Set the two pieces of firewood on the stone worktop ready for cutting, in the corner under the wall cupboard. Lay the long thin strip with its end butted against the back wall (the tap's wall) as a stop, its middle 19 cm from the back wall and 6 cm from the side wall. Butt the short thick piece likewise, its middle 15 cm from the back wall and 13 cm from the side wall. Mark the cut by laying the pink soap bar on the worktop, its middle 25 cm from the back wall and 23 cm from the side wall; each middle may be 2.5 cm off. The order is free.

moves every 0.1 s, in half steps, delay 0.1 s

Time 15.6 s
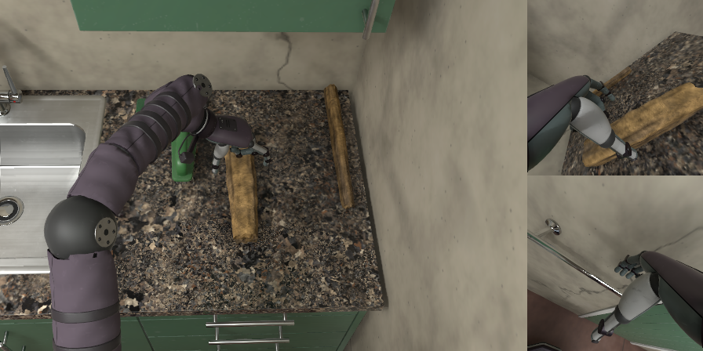C557 R549709248500600500600500504114t515476637i521609641m504609641r487610636l472611618e470647170 L493753420515599502402515490069t515517640i515400641m507465579r491468570l478468563e437674336

hold
hold
Lt500501500i500499500m500500503
Lt500503499i502496500m499496520r500501511l500502504
Lt500505498i504493500m498477545r499493536l499505525
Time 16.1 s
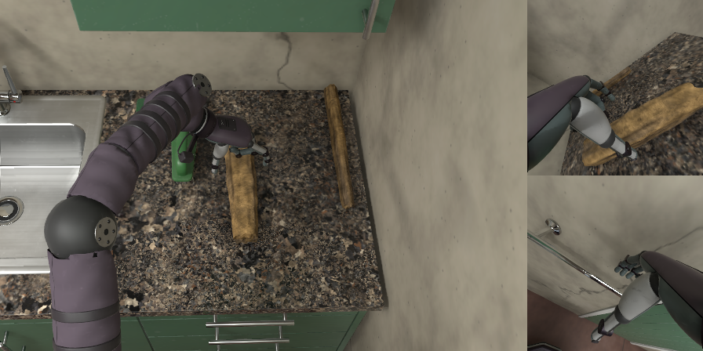C557 R549709248500600500600500504114t515476637i521609641m504609641r487610636l472611618e470647170 L492753420515599502402515490070t515517640i515399641m507465581r491468570l478468563e437674336

Lt500507498i505492500m497442555r497453562l494479555
Lm498433539r496424552l492435555
Lm500450515r498440527l492422530
Lm500476501r501471503l497441500
Lr500487499l503480494
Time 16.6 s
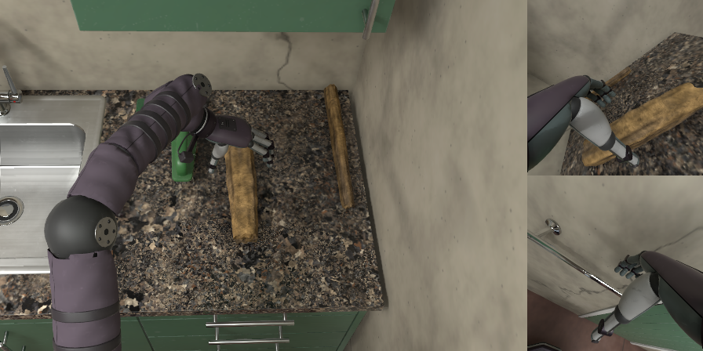C557 R549709248500600500600500504114t515476637i521609641m504609641r487610636l472611618e470647170 L492753420515599502402515490114t515524637i521391641m504396641r487401637l469403625e437674336

Ll503492496
Ll502496498
hold
hold
hold
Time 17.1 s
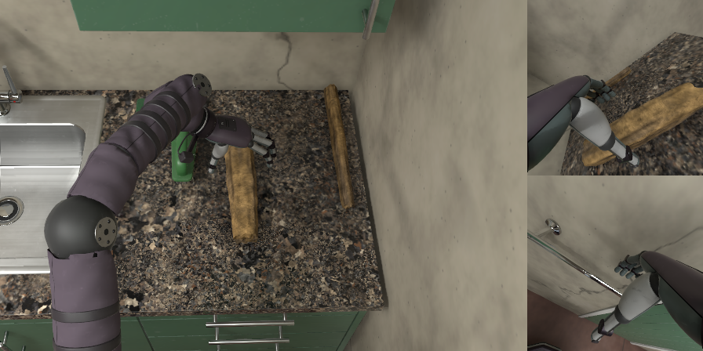C557 R549709248500600500600500504114t515476637i521609641m504609641r487610636l472611618e470647170 L492753420515599502402515490114t515524637i521391641m504391640r487390636l472389618e437674336

hold
hold
hold
hold
hold
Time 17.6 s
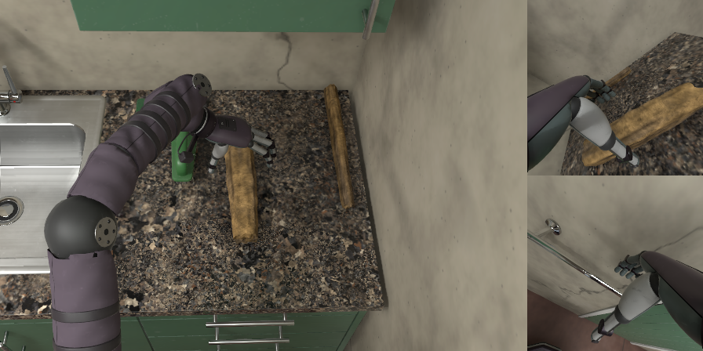C557 R549709248500600500600500504114t515476637i521609641m504609641r487610636l472611618e470647170 L492753420515599502402515490114t515524637i521391641m504391640r487390636l472389618e437674336

hold
hold
hold
hold
hold
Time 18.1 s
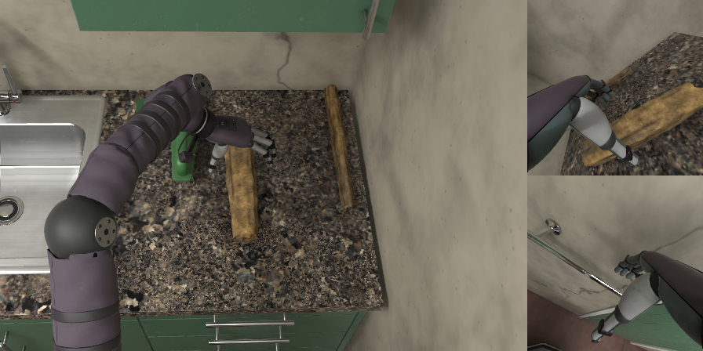C557 R549709248500600500600500504114t515476637i521609641m504609641r487610636l472611618e470647170 L492753420515599502402515490114t515524637i521391641m504391640r487390636l472389618e437674336

hold
hold
hold
hold
hold
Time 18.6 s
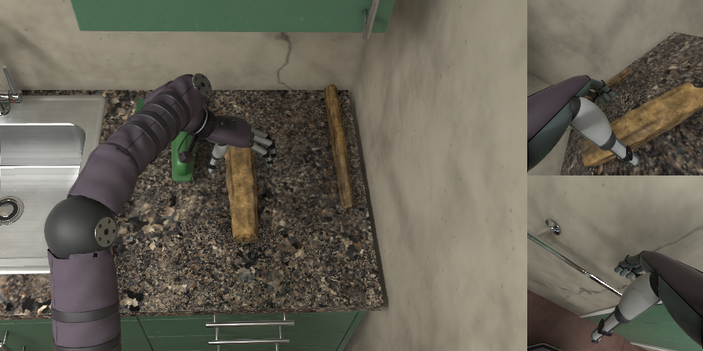C557 R549709248500600500600500504114t515476637i521609641m504609641r487610636l472611618e470647170 L492753420515599502402515490114t515524637i521391641m504391640r487390636l472389618e437674336

hold
hold
hold
hold
hold
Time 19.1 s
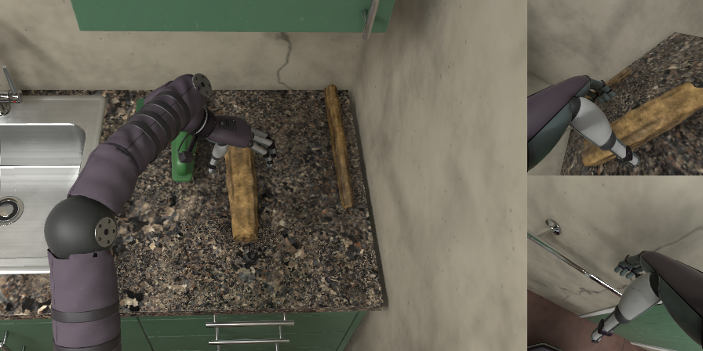C557 R549709248500600500600500504114t515476637i521609641m504609641r487610636l472611618e470647170 L492753420515599502402515490114t515524637i521391641m504391640r487390636l472389618e437674336

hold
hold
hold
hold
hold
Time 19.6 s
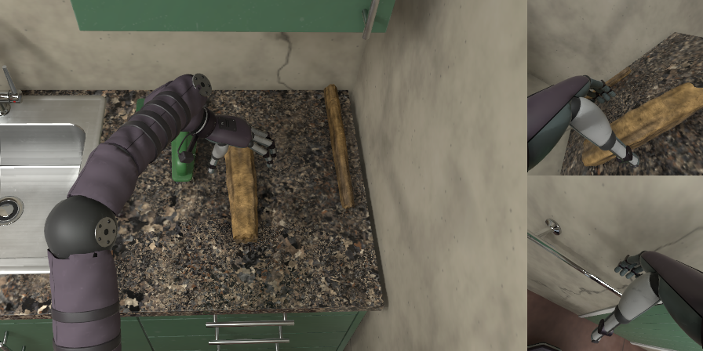C557 R549709248500600500600500504114t515476637i521609641m504609641r487610636l472611618e470647170 L492753420515599502402515490114t515524637i521391641m504391640r487390636l472389618e437674336

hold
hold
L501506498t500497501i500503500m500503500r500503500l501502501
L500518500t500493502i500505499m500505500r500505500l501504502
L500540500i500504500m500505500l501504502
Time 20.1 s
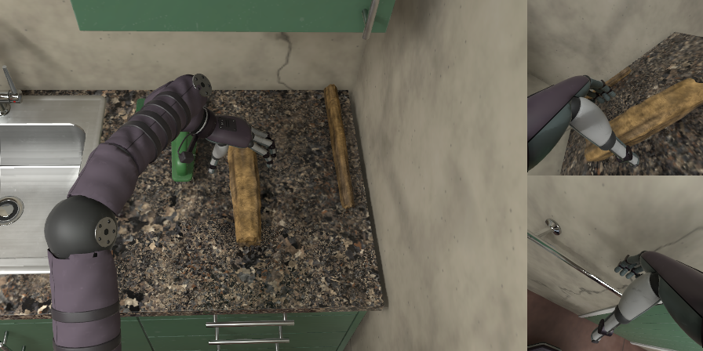C557 R549709248500600500600500504114t515476637i521609641m504609641r487610636l472611618e470647170 L492753420515599502402515490114t515523638i521393641m504392640r487392636l472391619e437674336

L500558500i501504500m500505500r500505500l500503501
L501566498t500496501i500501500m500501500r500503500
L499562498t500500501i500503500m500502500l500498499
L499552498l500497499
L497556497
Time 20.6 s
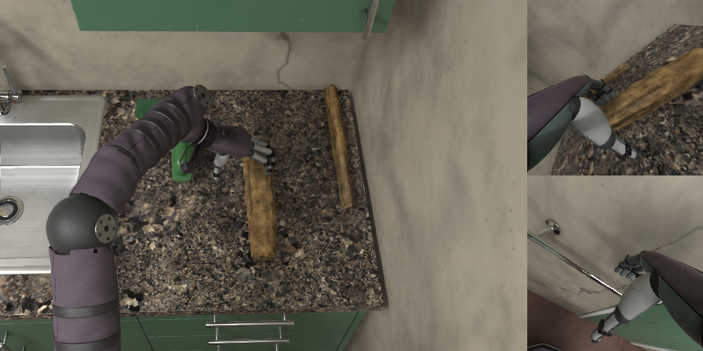C557 R549708248500600500600500504114t515476637i521609641m504609641r487610636l472611618e470647170 L493762420517598503402517490106t515517640i521396640m504396638r487397636l473397622e436678339

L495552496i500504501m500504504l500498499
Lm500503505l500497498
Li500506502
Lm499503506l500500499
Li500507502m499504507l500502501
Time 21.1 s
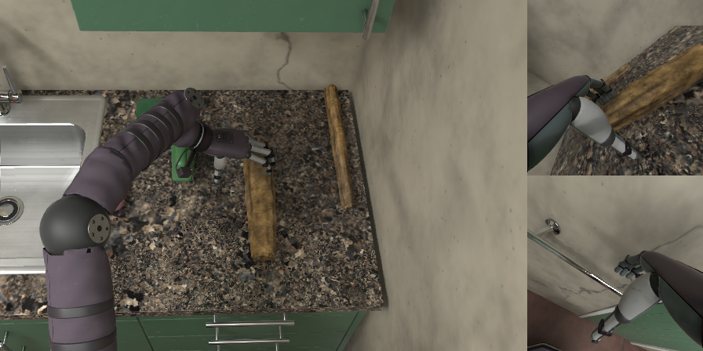C557 R549709247500600500600500504114t515476637i521609641m504609641r487610636l472611618e470647170 L493763420523597505403523490107t515518640i521395640m505396637r487397636l472393620e434679340

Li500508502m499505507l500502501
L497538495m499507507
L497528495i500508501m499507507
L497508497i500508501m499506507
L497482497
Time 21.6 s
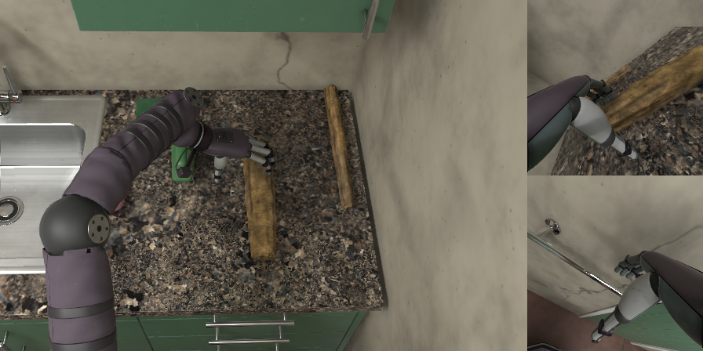C557 R549708247500600500600500504114t515476637i521609641m504609641r487610636l472611618e470647170 L493763420523597504403523490105t515518640i521397641m504398639r487397636l472395621e433679340

L503460489
L520446475496502513500i500501500m499505503
L538442457i500496499m499501502
L551456442500504506500i500495499m500497497
L553476441m501496496
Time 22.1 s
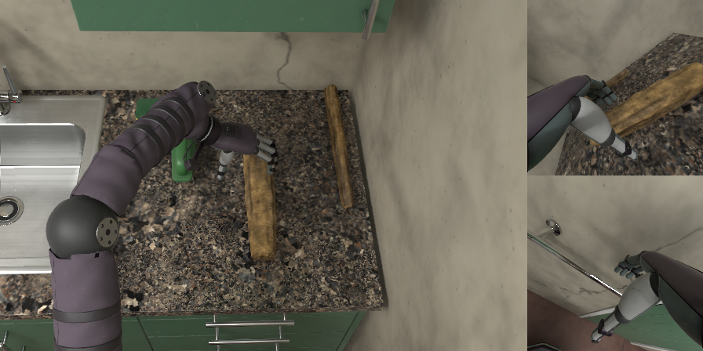C557 R549708248500600500600500504114t515476637i521609641m504609641r487610636l472611618e470647170 L497755416516599502402516491101t515518640i521402641m503401646r487397636l472395621e437674336

L546490451499504502500i500498500m501497496
L531496468m501499498
L516496482m500500499
hold
hold
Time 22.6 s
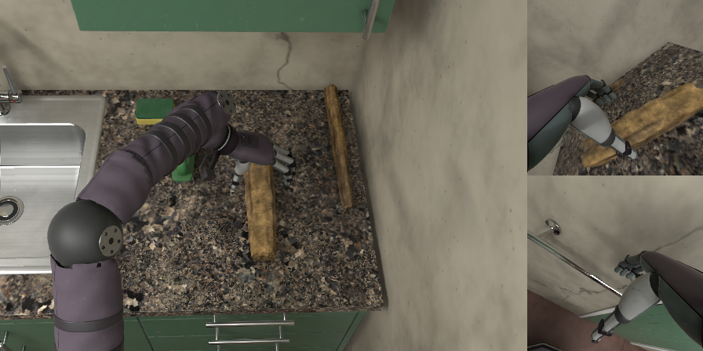C557 R549708248500600500600500504114t515476637i521609641m504609641r487610636l472611618e470647170 L504753409515599501401515493104t515517640i521399641m504399641r487397636l472395621e441669331

hold
hold
L496508499
L496520501
L496542501
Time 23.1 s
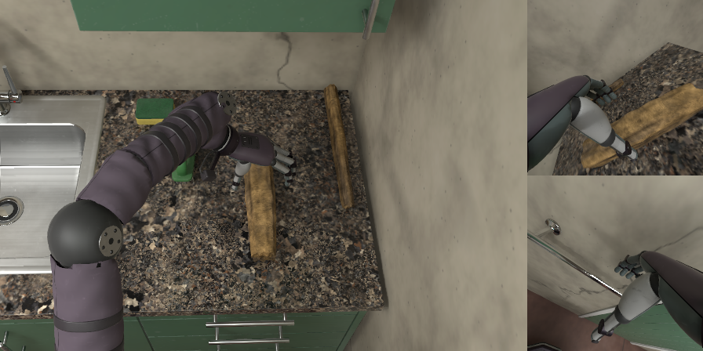C557 R549709248500600500600500504114t515476637i521609641m504609641r487610636l472611618e470647170 L504754409515599501401515493104t515517640i521399641m504398641r487397636l472395621e441668331

L496558501
L496564501
L496562499
L499548498
L499536496
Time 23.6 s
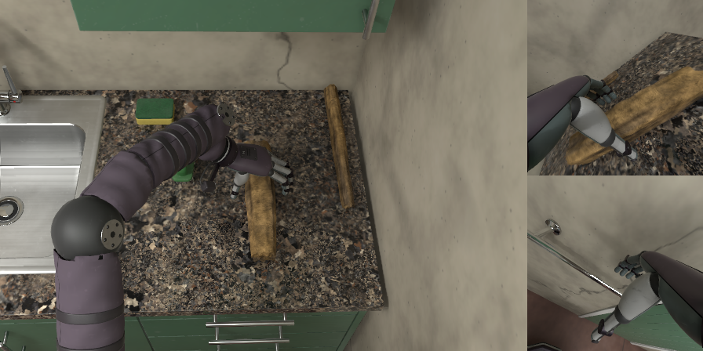C557 R549709248500600500600500504114t515476637i521609641m504609641r487610636l472611618e470647170 L504765409515599501401515493104t515517640i521399641m504398641r487397636l472395621e440673335

L499520498
hold
hold
hold
hold
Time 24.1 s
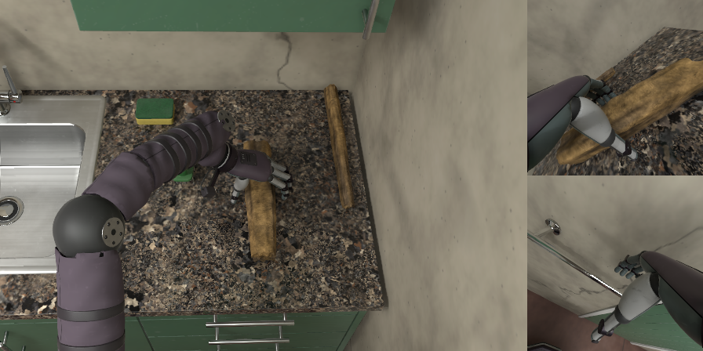C557 R549709248500600500600500504114t515476637i521609641m504609641r487610636l472611618e470647170 L504769409515599501401515493104t515517640i521399641m504398641r487397636l472395621e439675337

Lt500496500i500505500m500505500r500505500l500505500
hold
Li500505500m500505500r500505500
Lt500497500i500505500m500505500r500505500l500504500
Lt500497500i500505500m500505500r500505500l500504500
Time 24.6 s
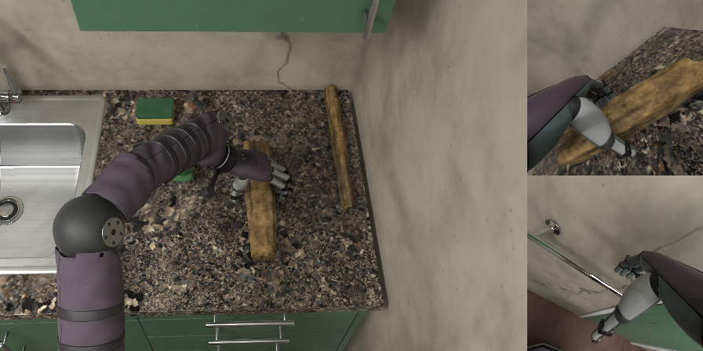C557 R549709248500600500600500504114t515476637i521609641m504609641r487610636l472611618e470647170 L504769409515599501401515493094t515513640i521404641m504404641r487403636l473400621e439675337

Li500505500m500505500r500505500l500504500
Lt500497500i500505500m500505500r500505500l500504500
Lt500497500i500505500m500505500r500505500l500504500
Lt500497500i500505500m500505500r500505500l500504500
Lt500497500i500505500m500505500r500505500l500504500
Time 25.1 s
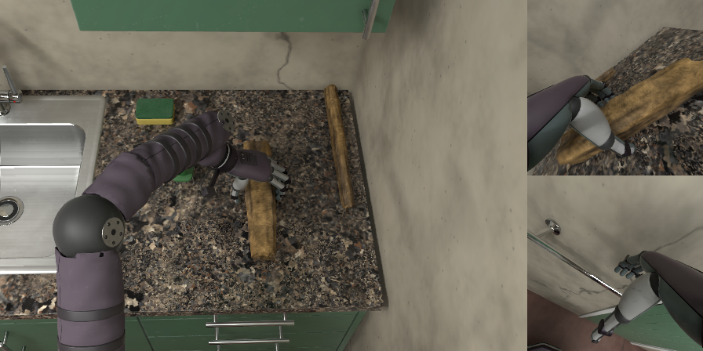C557 R549709248500600500600500504114t515476637i521609641m504609641r487610636l472611618e470647170 L504769409515599501401515493081t515508640i521412641m504412641r487411636l473408621e439675337

Lt500497500i500505500m500505500r500505500l500504500
Lt500497500i500505500m500505500r500505500l500504500
Lt500497500i500500499m500500499r500499500l500504500
Lt500497500i500499500m500499500r500499500l500504500
Lt500497500l500504500
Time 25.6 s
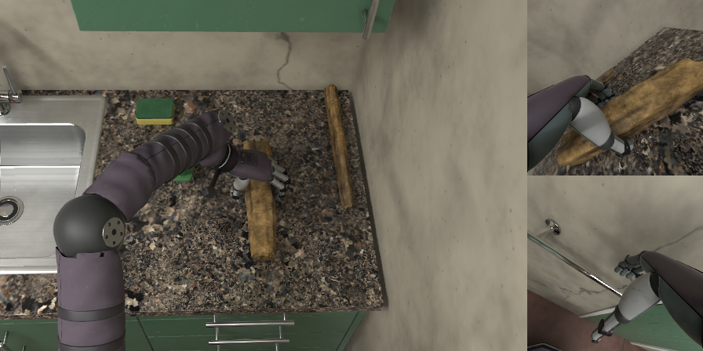C557 R549709248500600500600500504114t515476637i521609641m504609641r487610636l472611618e470647170 L504769409515599501401515493073t515504640i521416640m504416641r487415636l473414621e439675337

Lt500496499l500504500
Lt500496500l500504500
Lt500496500l500499500
Lt500497500l500499500
Lt500497500
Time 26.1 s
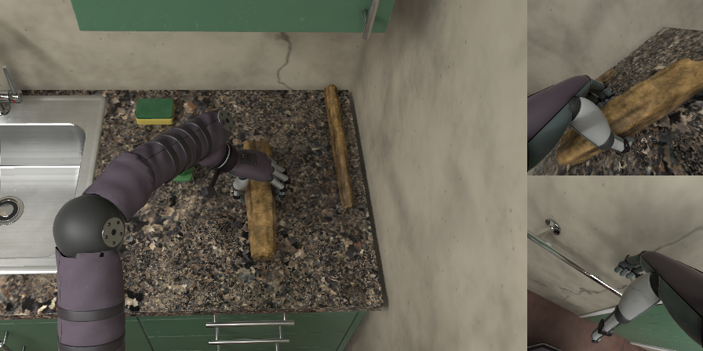C557 R549709248500600500600500504114t515476637i521609641m504609641r487610636l472611618e470647170 L504769409515599501401515493068t515498640i521415641m504415641r487414636l473417621e439675337

Lt500497500
Lt500497500
Lt500501500
Lt500489500i500508499m500504499r500502500
L499492498t501475498i499515498m500508498r500504500l500501500
